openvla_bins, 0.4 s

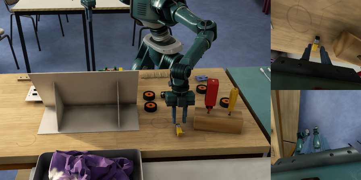R -276 -429 1871, 0 85 53, -50 -46 73, 30. L 179 123 1278, 2 93 36, 100 -4 5, 30. Base. Camera 844, 0 -84 -54

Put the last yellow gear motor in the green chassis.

128 128 128 128 128 128 70 128 131 128 128 128 128 70 128 128 128
